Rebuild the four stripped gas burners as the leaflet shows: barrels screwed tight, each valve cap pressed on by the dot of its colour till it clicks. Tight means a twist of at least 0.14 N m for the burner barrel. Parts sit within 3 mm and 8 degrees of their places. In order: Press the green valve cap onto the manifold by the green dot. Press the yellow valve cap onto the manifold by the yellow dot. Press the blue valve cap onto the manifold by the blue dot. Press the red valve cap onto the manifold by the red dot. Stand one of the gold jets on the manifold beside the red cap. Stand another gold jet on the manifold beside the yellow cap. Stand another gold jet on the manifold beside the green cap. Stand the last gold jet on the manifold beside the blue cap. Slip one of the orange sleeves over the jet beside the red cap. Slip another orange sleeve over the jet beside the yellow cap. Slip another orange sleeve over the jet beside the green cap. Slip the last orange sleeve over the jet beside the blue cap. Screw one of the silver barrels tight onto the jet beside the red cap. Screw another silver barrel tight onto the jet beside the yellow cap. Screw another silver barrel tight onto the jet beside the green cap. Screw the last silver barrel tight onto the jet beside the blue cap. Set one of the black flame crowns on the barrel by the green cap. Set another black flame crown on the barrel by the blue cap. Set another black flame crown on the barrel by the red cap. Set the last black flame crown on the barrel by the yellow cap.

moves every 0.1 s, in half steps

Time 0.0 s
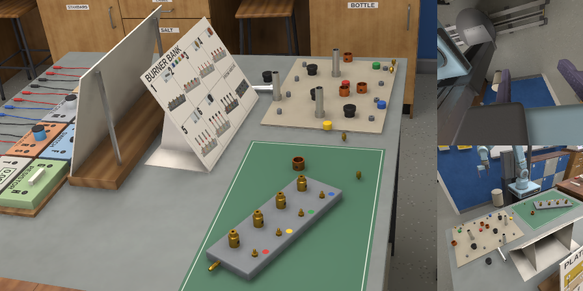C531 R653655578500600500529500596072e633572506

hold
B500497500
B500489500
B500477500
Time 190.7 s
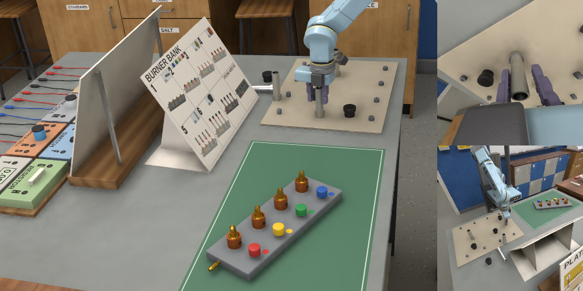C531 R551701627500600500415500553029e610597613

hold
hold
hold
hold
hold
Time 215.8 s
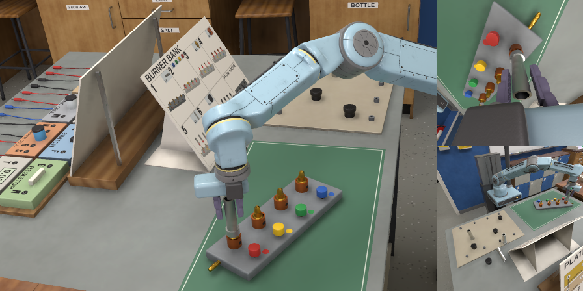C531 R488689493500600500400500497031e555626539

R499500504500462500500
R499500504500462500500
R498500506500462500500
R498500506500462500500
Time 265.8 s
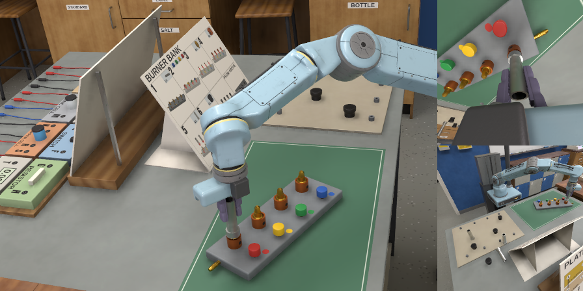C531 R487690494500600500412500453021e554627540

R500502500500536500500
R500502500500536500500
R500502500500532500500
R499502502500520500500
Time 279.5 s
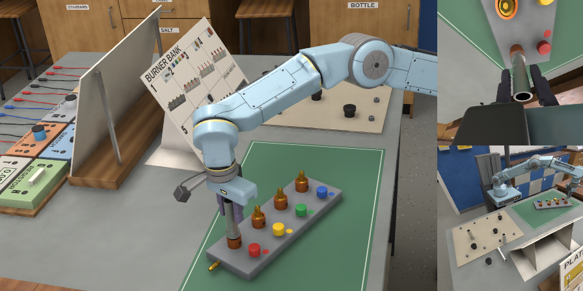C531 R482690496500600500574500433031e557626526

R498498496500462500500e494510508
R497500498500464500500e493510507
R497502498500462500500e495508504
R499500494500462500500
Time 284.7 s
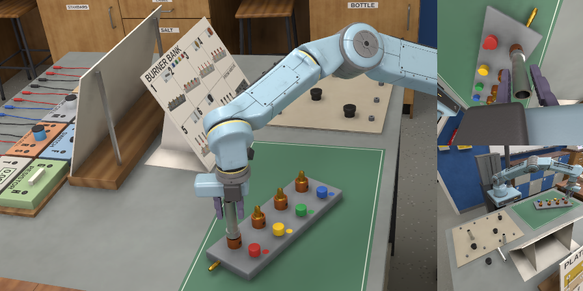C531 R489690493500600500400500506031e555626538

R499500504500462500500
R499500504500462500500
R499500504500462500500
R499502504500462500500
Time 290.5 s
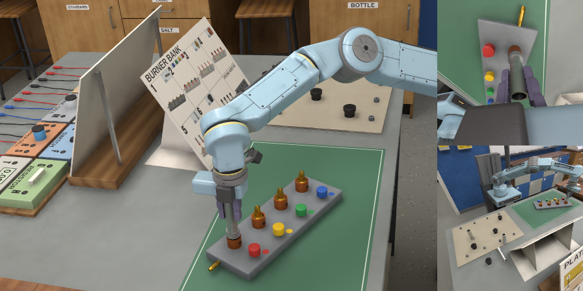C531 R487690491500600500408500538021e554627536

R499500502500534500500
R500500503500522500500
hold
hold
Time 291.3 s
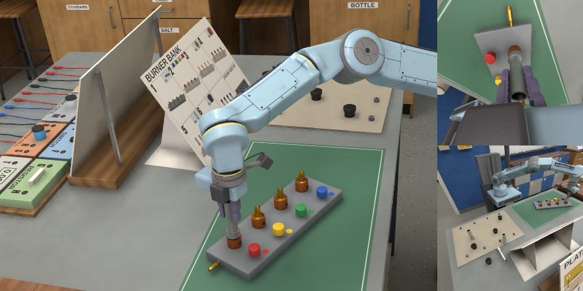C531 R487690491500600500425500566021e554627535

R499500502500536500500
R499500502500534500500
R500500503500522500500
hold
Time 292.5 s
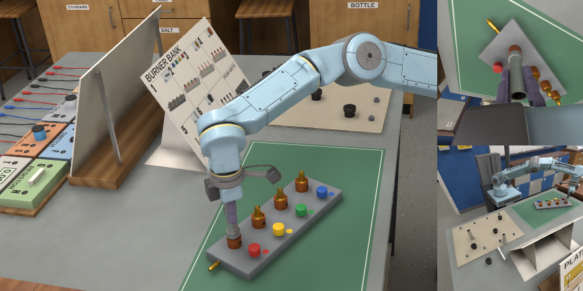C531 R485690490500600500473500596020e555628532

hold
hold
R500502503500512500500
R499500502500522500500
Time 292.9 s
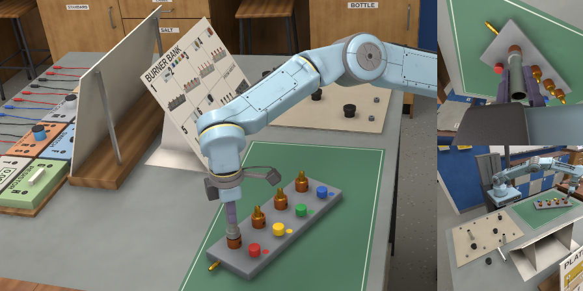C531 R485690490500600500478500598020e555628531

R499500502500526500500
R499500502500524500500
R500500503500516500500
hold
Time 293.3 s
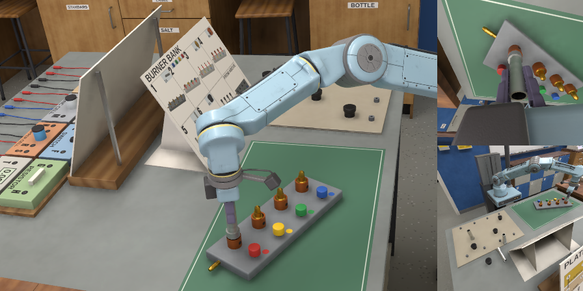C531 R485690490500600500493500600020e555628531

hold
R500500503500514500500
R499500502500526500500e498504503
R499500502500530500500
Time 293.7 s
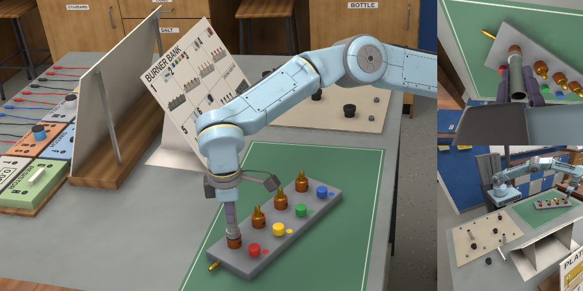C531 R485690490500600500501500600021e555628531

R499500502500528500500
R499500502500518500500
hold
hold
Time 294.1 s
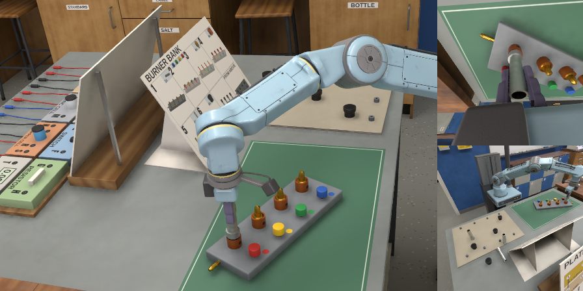C531 R485690490500600500513500599021e555628531

R498502503500514500500
R498502503500524500500
R497502505500526500500
R495502504500524500500
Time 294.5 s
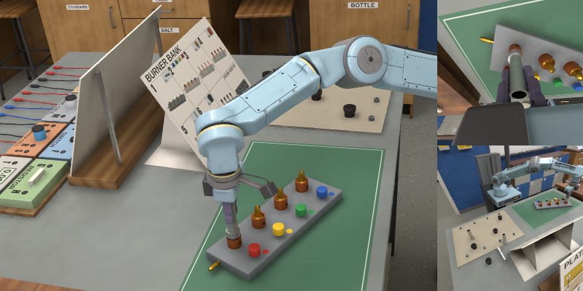C531 R485690490500600500525500597022e555628530

R497502505500516500500
hold
hold
R498502503500504500515
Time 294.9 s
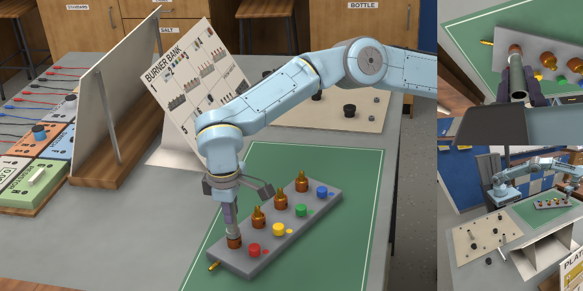C531 R484690490500600500531500595022e555629530

hold
hold
hold
hold
R499500502
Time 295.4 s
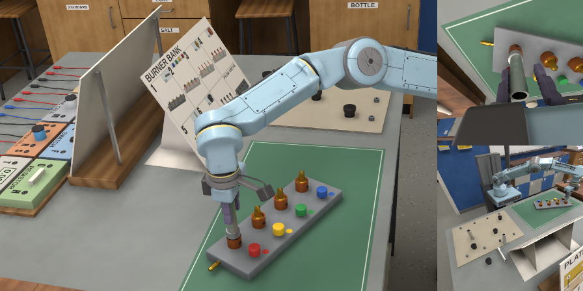C531 R484691490500600500532500595037e555629530

R498494499
R498480499
R500462497
R498448499
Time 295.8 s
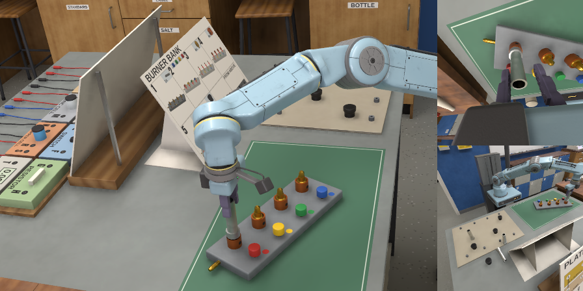C531 R484685490500600500532500595037e555628529

R500440503
R509438521500496500500
R520448541500494500500
R529470565500492500500
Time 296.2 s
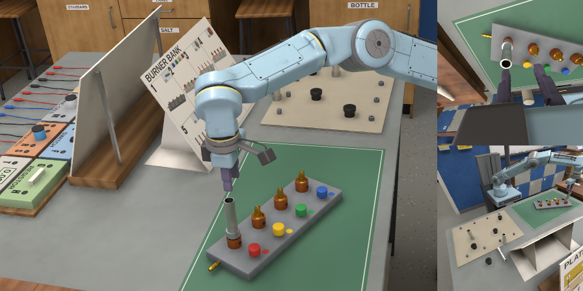C531 R486673496500600500529500596037e559620532

R536494580500490500500e529432583
R540504592500490500500e532438589
R542504596500490500500
R543502595501490498500
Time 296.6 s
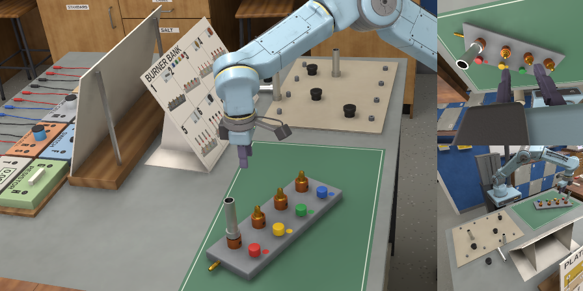C531 R495673516499600500522500598037e566606550

R541502594501490498500
R540504595500488500500
R541504594500488500500
R543502595500490500500e542470562
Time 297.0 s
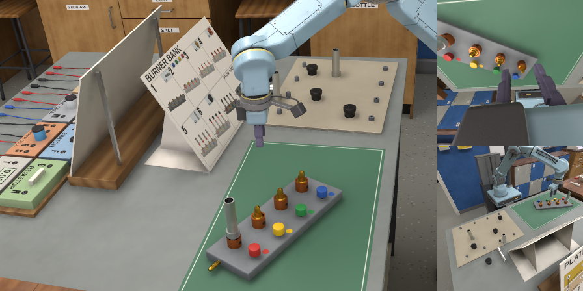C531 R504674537499600500513500599037e575597563

R542502592501490498500
R542504592501488498500
R542504592500488500500
R542502592500490500500
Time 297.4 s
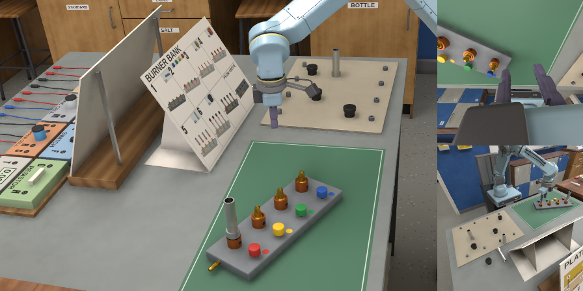C531 R514675557499600500505500600037e585592575

R539500590500490500500
R539502590500490500500e539488545
R538504594501490498500
R540504592501490498500
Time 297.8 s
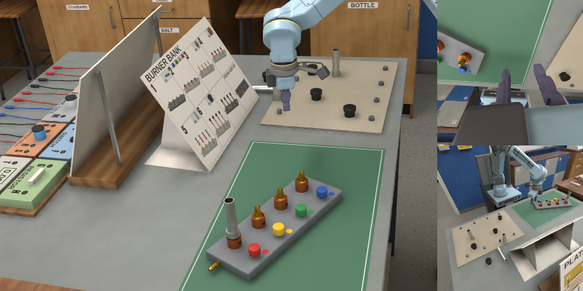C531 R522676578500600500497500600037e594588585

R539502590500488500500
R542500592500488500500
R546502594500490500500
R542504592500490500500
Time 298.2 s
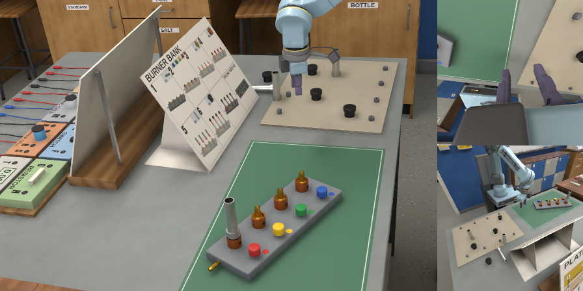C531 R532676598500600500488500599037e603587592

R538504591500490500500e532506541
R537502593500490500500e531508542
R540500595500488500500e532508538
R541500594500488500500e530508537
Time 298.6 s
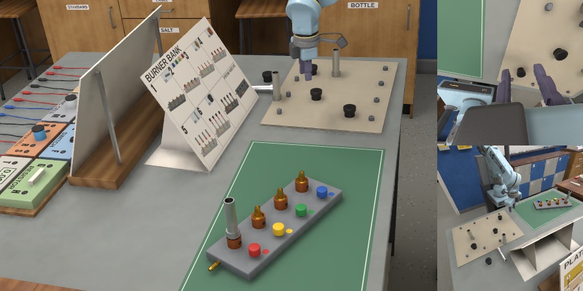C531 R539676616500600500481500598037e610588601

R543504595501490498500e529512538
R540504595501490498500
R541504594500490500500
R541502594500490500500
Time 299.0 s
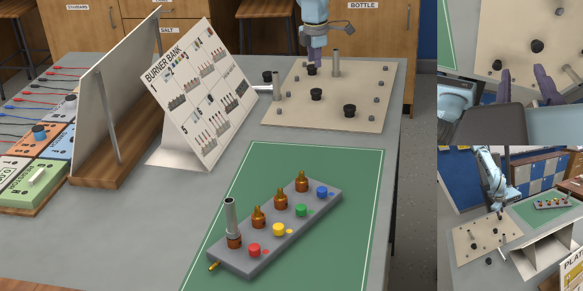C531 R548677636500600500473500596037e617591609

R542504596500490500500
R540504595500490500500
R541502594502488501500
R542502592502488501500e525530540
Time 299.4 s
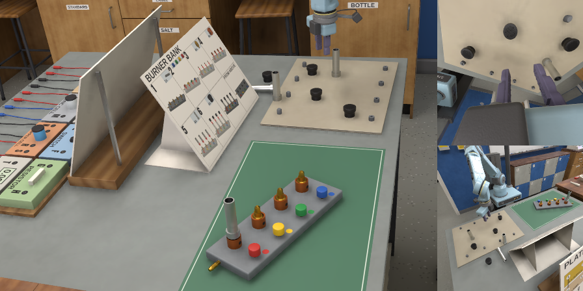C531 R559677660500600500464500593037e621596617

R542504592500490500500
R541506591500490500500
R540504588500490500500
R537504583500490500500
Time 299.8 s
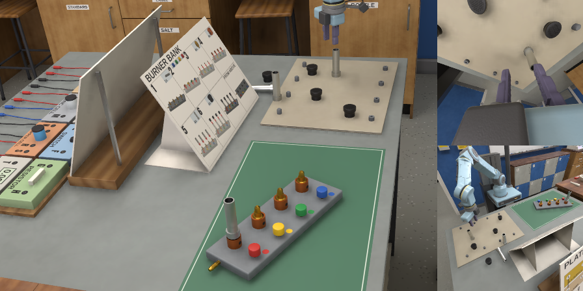C531 R568678679500600499457500590037e625604626

R529506573500492500500
R521520550501494498500
R513534529
R503536512
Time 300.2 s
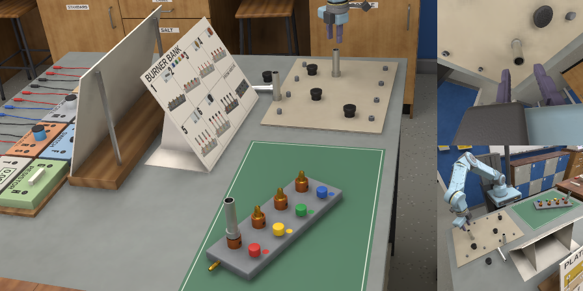C531 R571683689500600500453500588037e625611631

R499528504
R500516500
hold
hold
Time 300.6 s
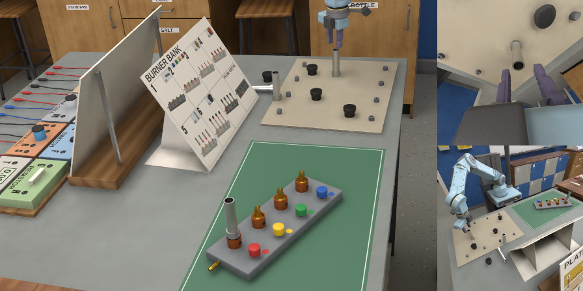C531 R572686689500600500454500589037e625612633

hold
R500508503
R502518504
R500526503
R500530500
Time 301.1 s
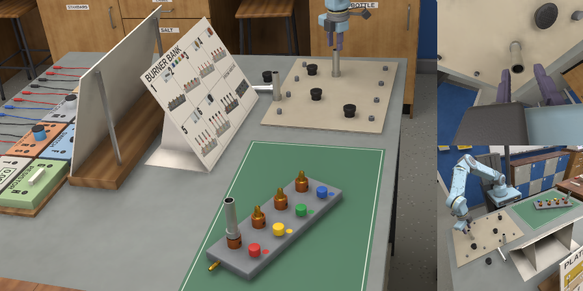C531 R572689690500600500453500589037e625614634

R499536502e507518515
R500536503e507520515
R502534504e502516511
R499530502e500514507
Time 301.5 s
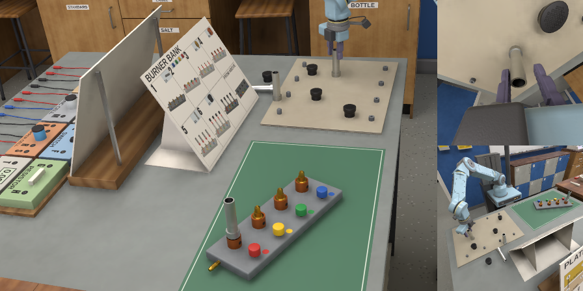C531 R572697690500600500454500589037e626618636

R500524500e499510504
R500518500
hold
hold
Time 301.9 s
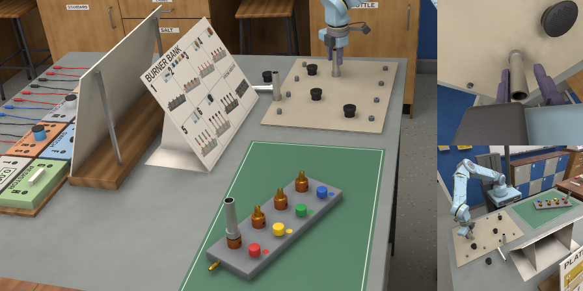C531 R572702690500600500453500589037e625619637

R500500500500500500476
hold
hold
hold
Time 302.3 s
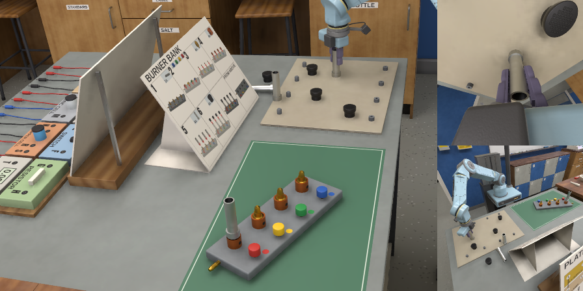C531 R572702690500600500453500589022e625619637

hold
hold
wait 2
R501482498
R501464498
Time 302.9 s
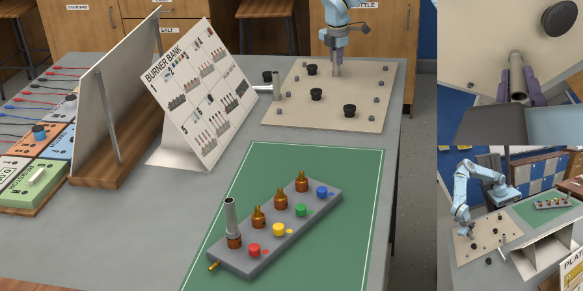C531 R572701690500600500453500589022e625619637

R500446500
R498440499
R495430487500498500500
R488432472500494500500
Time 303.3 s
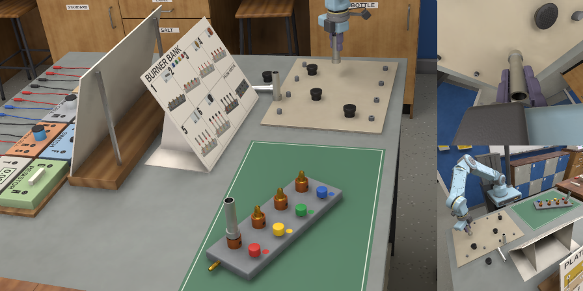C531 R572689690500600500453500588022e626612633

R478450452500480500500
R471470435500468500500
R468486421500464500500e507466473
R464494410499462502500
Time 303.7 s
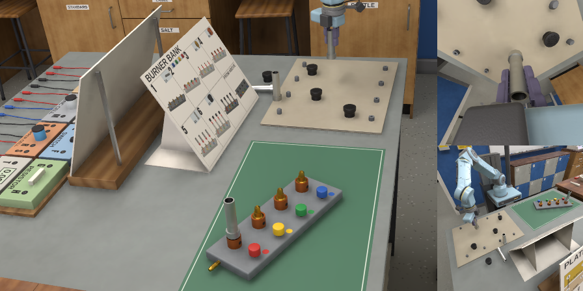C531 R567680678500600500439500579022e626604626

R464498406499462502500
R463498404500464500500
R462498406500464500500
R460498408500462500500
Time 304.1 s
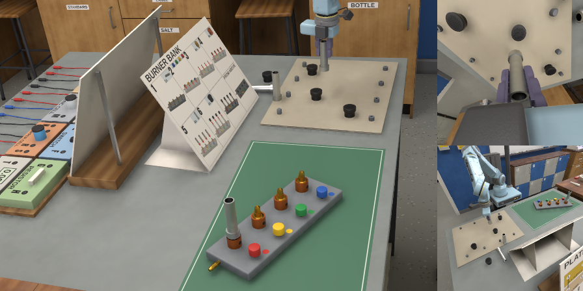C531 R558679655500600500417500556022e624598620

R460498408500462500500
R462500409498464499500e483490483
R462502409498464499500
R462502409500462500500
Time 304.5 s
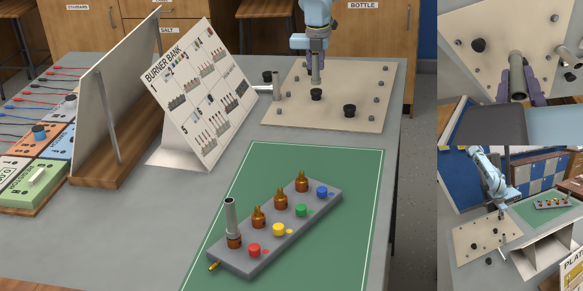C531 R550679637500600500406500533022e620594615

R460498408499464502500
R459498406499464502500
R459498409500464500500
R460496408500462500500e467502484
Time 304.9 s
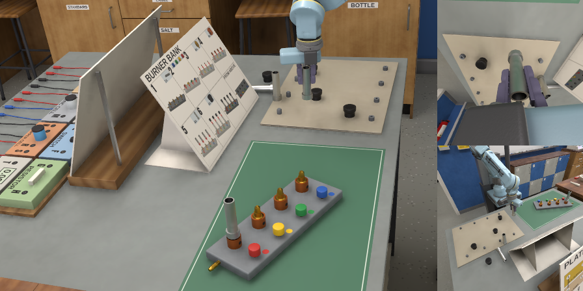C531 R541680617500600500400500506022e614593610

R460496405500462500500
R460496408500464500500
R460494408500464500500
R464494410500462500500
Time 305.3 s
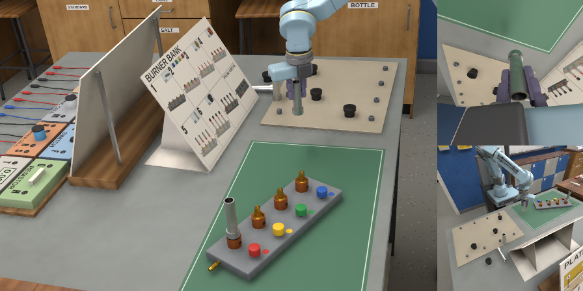C531 R532678594500600500403500474022e605594605

R464498410499462502500
R463502407497462500500e451516479
R464500406500464500500e450518477
R464498406500464500500
